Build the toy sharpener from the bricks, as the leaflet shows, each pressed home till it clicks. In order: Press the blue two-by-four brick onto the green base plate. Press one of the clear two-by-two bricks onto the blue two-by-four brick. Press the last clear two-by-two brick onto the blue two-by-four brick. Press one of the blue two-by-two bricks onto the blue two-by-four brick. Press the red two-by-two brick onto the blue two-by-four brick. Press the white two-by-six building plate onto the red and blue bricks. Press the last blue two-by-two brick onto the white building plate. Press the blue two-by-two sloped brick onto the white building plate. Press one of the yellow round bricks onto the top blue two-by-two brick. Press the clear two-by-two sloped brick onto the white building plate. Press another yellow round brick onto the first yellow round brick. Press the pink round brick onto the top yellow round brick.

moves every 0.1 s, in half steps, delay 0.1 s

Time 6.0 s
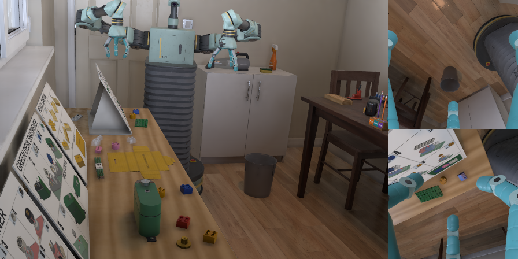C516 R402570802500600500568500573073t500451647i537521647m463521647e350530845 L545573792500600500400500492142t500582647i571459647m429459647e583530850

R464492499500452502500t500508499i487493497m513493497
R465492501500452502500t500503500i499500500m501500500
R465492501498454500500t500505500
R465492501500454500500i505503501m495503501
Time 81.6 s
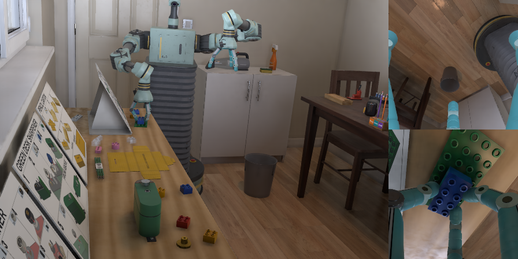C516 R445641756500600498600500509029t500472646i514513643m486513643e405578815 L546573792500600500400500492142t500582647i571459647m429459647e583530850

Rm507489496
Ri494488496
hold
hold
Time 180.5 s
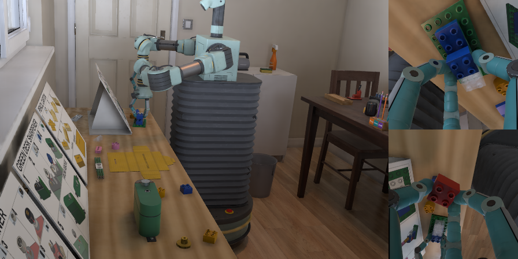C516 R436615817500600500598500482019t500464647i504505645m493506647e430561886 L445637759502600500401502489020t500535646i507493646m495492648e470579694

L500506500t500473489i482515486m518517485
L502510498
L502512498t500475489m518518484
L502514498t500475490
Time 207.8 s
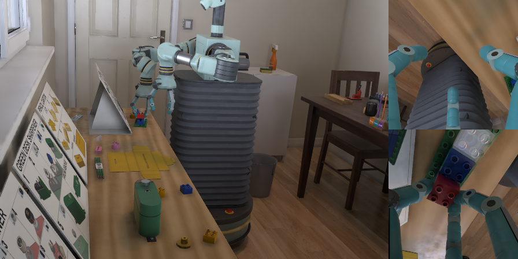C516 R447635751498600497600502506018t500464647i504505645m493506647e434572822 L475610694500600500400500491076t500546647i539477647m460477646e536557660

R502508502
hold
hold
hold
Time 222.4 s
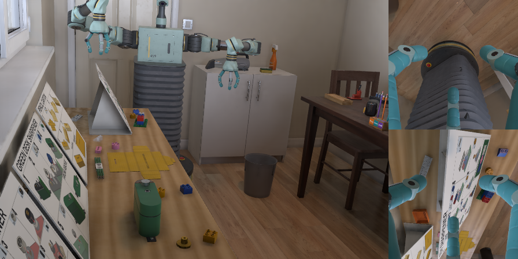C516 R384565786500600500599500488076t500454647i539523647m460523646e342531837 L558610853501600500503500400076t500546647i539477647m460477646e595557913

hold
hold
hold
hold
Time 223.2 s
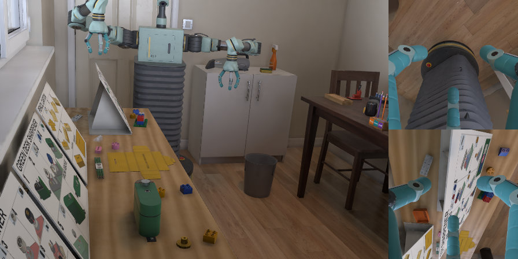C516 R382565784500600500599500488066t500461647i536521647m463521646e341531836 L558610854500600500503500400076t500546647i539477647m460477646e595557913

R426502451500496500500t500502500i495498500m504497500
R416504441500496500500m504498500
R413506434498494500500t500506499i493496498m506497499
R415508432t500501500i499499500m502499500
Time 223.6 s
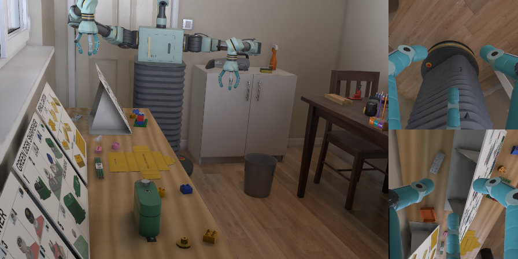C516 R370566776501600501599499490057t500464647i531519647m468519646e342530836 L558610854500600500503500400076t500546647i539477647m460477646e595557913

R428518441498496502500t500499500
R442534452
R462560466500498502500
R478580477
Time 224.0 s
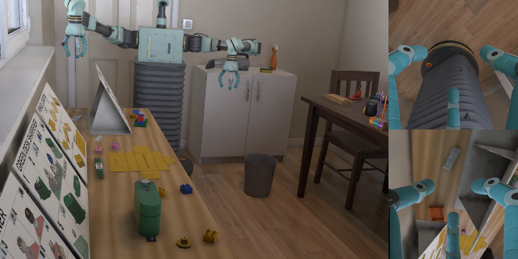C516 R359570765501600501600499492055t500464647i530518647m469518646e347530833 L558610854500600500503500400076t500546647i539477647m460477646e595557913

R495598485
R504608491
R509614494
R507614493
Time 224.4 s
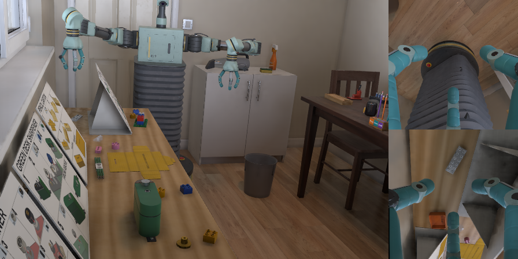C516 R357586762500600501600500492055t500464647i531518647m469518646e346539830 L558610854500600500503500400076t500546647i539477647m460477646e595557913

R505612493
R504610491
R506610491
R510612490
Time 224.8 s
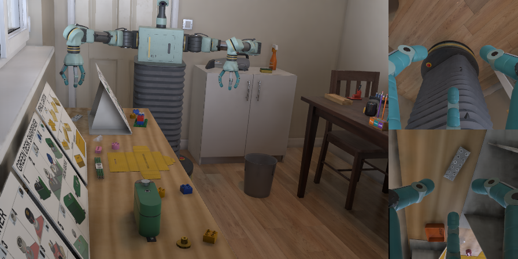C516 R358606761500600501600500492055t500464647i531518647m469518646e344551829 L558610854500600500503500400076t500546647i539477647m460477646e595557913

R513612494
R515610497
R516600503
R514586503
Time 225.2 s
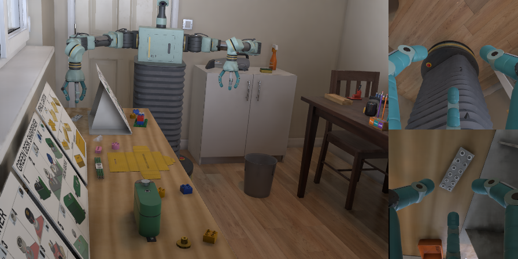C516 R361625759500600501600500492055t500464647i531518647m469518646e346561828 L558610854500600500503500400076t500546647i539477647m460477646e595557913

R511566504
R507548503
R506528503
hold
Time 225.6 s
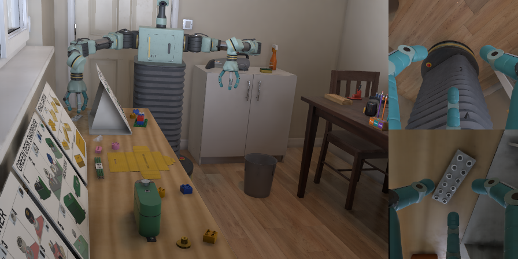C516 R362636759500600501600500492055t500464647i531518647m469518646e347569828 L558610854500600500503500400076t500546647i539477647m460477646e595557913

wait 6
R502498502
hold
hold
R499500504
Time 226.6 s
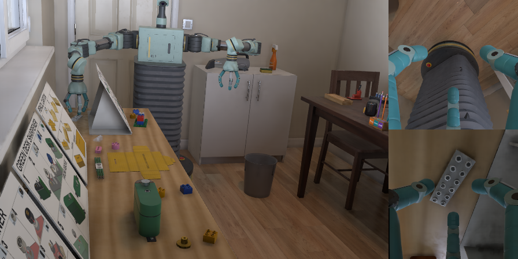C516 R363638759500600501600500492055t500464647i531518647m469518646e348570828 L558610854500600500503500400076t500546647i539477647m460477646e595557913

R499504504
R499510506
R501516504500498500500
R501520504
R502524502
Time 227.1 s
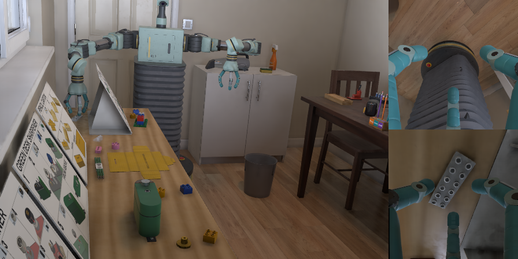C516 R363639760500600501600500493055t500464647i531518647m469518646e347571828 L558610854500600500503500400076t500546647i539477647m460477646e595557913

R502524502
R502522502
R499516504
R499510504
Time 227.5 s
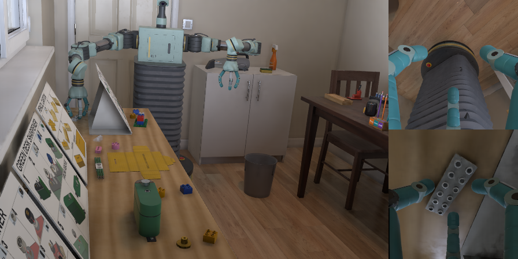C516 R363644760500600501600500493055t500464647i531518647m469518646e348573828 L558610854500600500503500400076t500546647i539477647m460477646e595557913

hold
R500500502
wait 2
Rt500504500i496498500m503498500
Rt500505500i495497500m504498500
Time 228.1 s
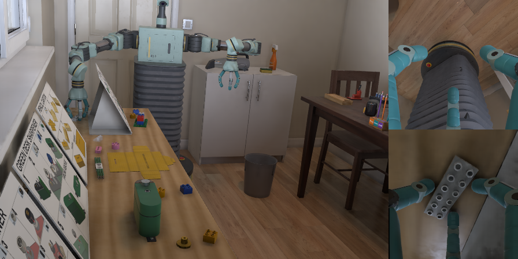C516 R363645760500600501600500493055t500464647i531518647m469518646e349574828 L558610854500600500503500400076t500546647i539477647m460477646e595557913

Rt500505500m504498500
R498500502t500505500i495497500m504498500
Rt500504500m504498500
Rt500502499i496498499m503498499
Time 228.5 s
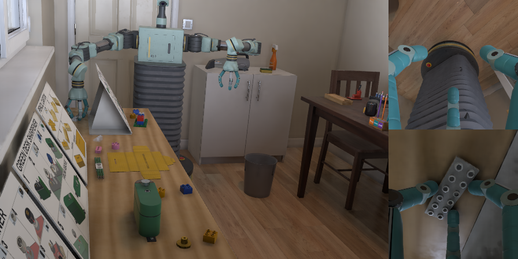C516 R363645760500600501600500493044t500470647i526515647m473516646e349574828 L558610854500600500503500400076t500546647i539477647m460477646e595557913

Rt500505498i493496497m506496498
hold
Rt500505499i494496498m506496498
hold
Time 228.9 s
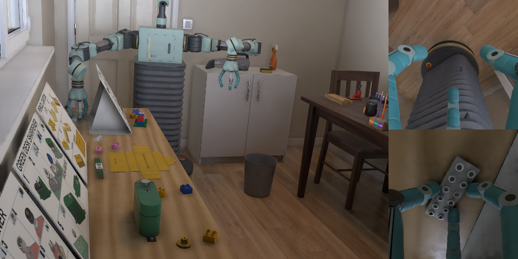C516 R363645760500600501600500493038t500472646i522514645m477514646e349574828 L558610854500600500503500400076t500546647i539477647m460477646e595557913

Rt500505499m503497499
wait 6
R499502504
hold
R500504502
hold
hold
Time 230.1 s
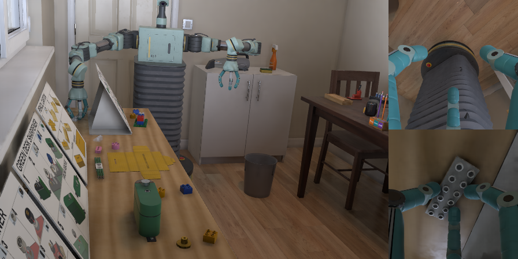C516 R363645760500600500600500493034t500472646i519513645m480514645e349574828 L558610854500600500503500400076t500546647i539477647m460477646e595557913

hold
Rt500502500i499498500m500498500
Rt500501500i500500501m500500501
Rt500499500i501501500m499501500
Rt500497500i503501500m497501500
Rt500496500i504502500m496502500
Rt500496500i504502500m496502500
R499502504t500495500m497502500
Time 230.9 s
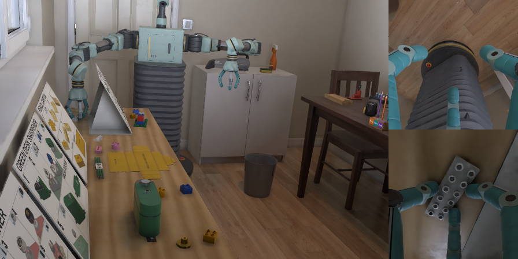C516 R364645760500600501600500493040t500470646i522515645m477515645e349574828 L558610854500600500503500400076t500546647i539477647m460477646e595557913

Rm498501500
Rt500495501
Rt500496501
Rt500496501
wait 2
Rt500502501i501498501m500498501
hold
Rt500503501m500498501
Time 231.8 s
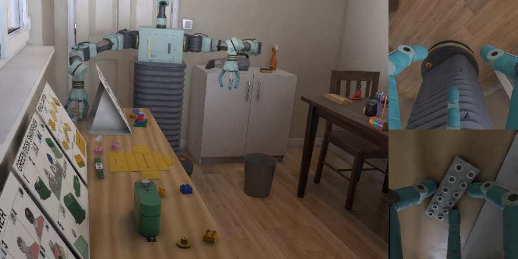C516 R364645760500600500600500493045t500467646i524516645m475516645e349574828 L558610854500600500503500400076t500546647i539477647m460477646e595557913

Rt500500501m499500500
Rt500504499i495497499m504497499
Rt500508498i491494497m509495497
Rt500509497i489494496m510494497
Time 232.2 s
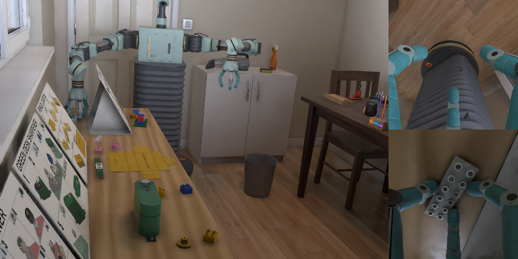C516 R363645760500600500600500493042t500469647i524514646m475515646e349574828 L558610854500600500503500400076t500546647i539477647m460477646e595557913

Rt500504499i496497499m503497499
Rt500505499m501498500
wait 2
Rt500499500i502501499m498501499
Rt500500499
Ri503501499m497501499
